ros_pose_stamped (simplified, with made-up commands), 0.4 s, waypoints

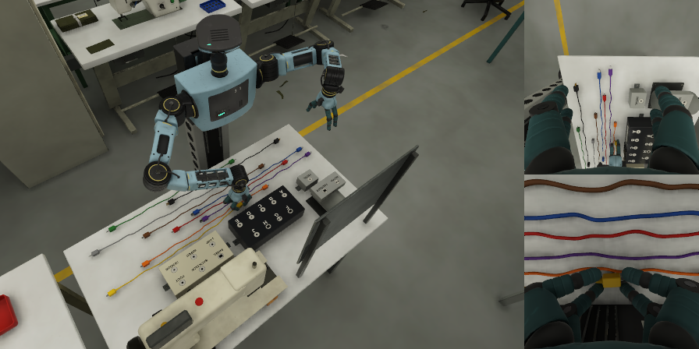R 394 -151 17, 0 0 -100, 0 100 0, 21, tips 19 -19 109, 19 19 109, -19 20 131, -19 -20 131. L 372 309 276, 0 0 -100, 100 0 0, 112, tips 19 66 131, 19 -66 131, -19 -66 131, -19 66 131. Base. Camera 969 -558 1306, -41 38 -83, 61 79 6
right_pose: {position: {x: 0.3944, y: -0.1511, z: 0.0173}, orientation: {x: 0.001, y: 1.000, z: -0.001, w: 0.001}}
right_gripper: {position: 0.0214}
right_thumb: {thumb_x: 0.0186, thumb_y: -0.0187, thumb_z: 0.1088}
right_index: {index_x: 0.0186, index_y: 0.0189, index_z: 0.1093}
right_middle: {middle_x: -0.0186, middle_y: 0.0196, middle_z: 0.1307}
right_ring: {ring_x: -0.0186, ring_y: -0.0196, ring_z: 0.1311}
left_pose: {position: {x: 0.3719, y: 0.3094, z: 0.2758}, orientation: {x: -0.707, y: -0.707, z: 0.002, w: 0.001}}
left_gripper: {position: 0.1117}
left_thumb: {thumb_x: 0.0186, thumb_y: 0.0661, thumb_z: 0.1310}
left_index: {index_x: 0.0186, index_y: -0.0661, index_z: 0.1310}
left_middle: {middle_x: -0.0186, middle_y: -0.0661, middle_z: 0.1310}
left_ring: {ring_x: -0.0186, ring_y: 0.0661, ring_z: 0.1310}
base: {forward: 0.0000, left: 0.0000, turn_left: 0.000}

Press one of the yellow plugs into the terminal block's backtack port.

right_pose: {position: {x: 0.3816, y: -0.1513, z: 0.0173}, orientation: {x: 0.001, y: 1.000, z: 0.001, w: -0.001}}
right_gripper: {position: 0.0215}
right_thumb: {thumb_x: 0.0186, thumb_y: -0.0188, thumb_z: 0.1088}
right_index: {index_x: 0.0186, index_y: 0.0189, index_z: 0.1094}
right_middle: {middle_x: -0.0186, middle_y: 0.0194, middle_z: 0.1306}
right_ring: {ring_x: -0.0186, ring_y: -0.0194, ring_z: 0.1311}
left_pose: {position: {x: 0.3721, y: 0.3090, z: 0.2756}, orientation: {x: -0.707, y: -0.707, z: 0.002, w: 0.001}}
base: {forward: 0.0006, left: 0.0001, turn_left: 0.000}
